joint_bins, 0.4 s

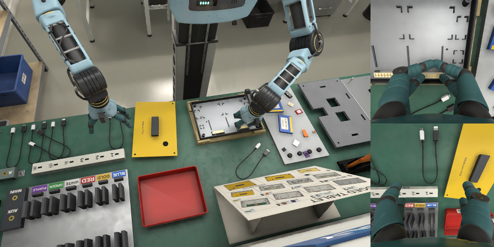R joints 74 92 -98 114 80 -68 -66, 358 -421 941, 0 0 -100, 0 100 0, 112, tips 19 -66 131, 19 66 131, -19 66 131, -19 -66 131. L joints 36 25 -62 91 -126 97 145, 384 96 851, -22 0 -98, -1 100 0, 0, tips 19 7 126, 19 -3 124, -19 -23 131, -19 23 132. Torso joints 800. Base. Camera 801 -273 1631, -49 14 -86, 20 98 5

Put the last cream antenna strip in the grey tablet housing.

128 128 128 128 128 128 128 255 128 128 128 128 128 128 128 128 128 128 128 128 128 128 128 126 127 127 127 0 128 128 128 128 128 128 128 128 128 128 128 128 128 128 128 128
